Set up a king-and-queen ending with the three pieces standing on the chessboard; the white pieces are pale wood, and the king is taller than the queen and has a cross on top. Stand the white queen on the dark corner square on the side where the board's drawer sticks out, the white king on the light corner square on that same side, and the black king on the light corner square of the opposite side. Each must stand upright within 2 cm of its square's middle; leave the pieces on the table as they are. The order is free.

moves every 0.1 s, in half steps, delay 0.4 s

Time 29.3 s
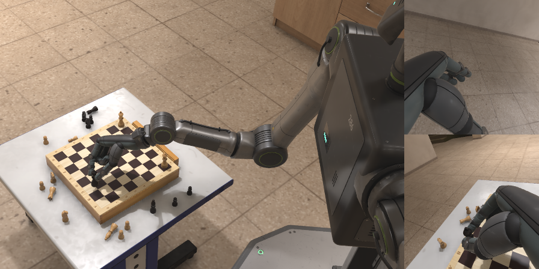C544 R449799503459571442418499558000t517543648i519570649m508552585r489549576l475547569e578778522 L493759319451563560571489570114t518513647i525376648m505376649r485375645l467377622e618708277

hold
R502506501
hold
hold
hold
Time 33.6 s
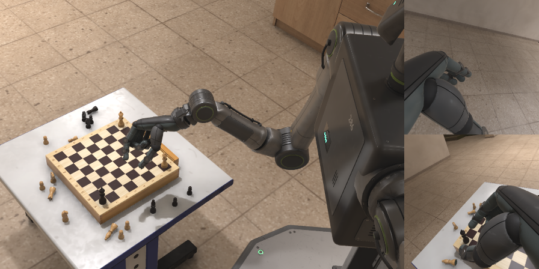C544 R477776500464570439414500551020t517529648i518582649m508552588r489548579l475546571e595781526 L493759319451563560571489570114t518513647i525376648m505376649r485375645l467377622e618708277

hold
hold
hold
hold
hold
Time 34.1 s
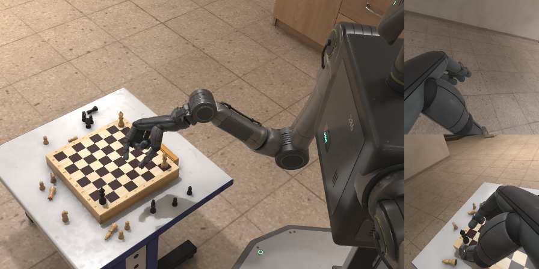C544 R477776500464570439414500551020t517529648i518582649m508552588r489548579l475546571e595781526 L493759319451563560571489570114t518513647i525376648m505376649r485375645l467377622e618708277

done
